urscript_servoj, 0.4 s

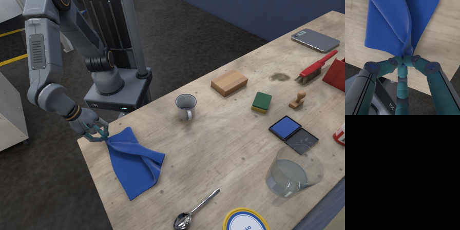R joints -13 21 111 5 64 45, 447 172 52, -14 29 -95, 42 -85 -32, 3, tips 0 -8 147, 8 5 148, -8 5 148. Torso joints 455. Camera 810 558 662, -62 -17 -76, -19 98 -6
servoj([-0.2303, 0.3692, 1.9328, 0.0929, 1.1160, 0.7901])
rq_move(250)
set_thumb([0.000, -0.008, 0.147])
set_index([0.008, 0.005, 0.148])
set_middle([-0.008, 0.005, 0.148])
set_torso([0.455])

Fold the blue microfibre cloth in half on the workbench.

servoj([-0.2302, 0.3519, 1.9107, 0.1507, 1.2515, 0.6640])
rq_move(236)
set_thumb([0.000, 0.009, 0.137])
set_index([-0.013, -0.008, 0.132])
set_middle([0.013, -0.008, 0.132])
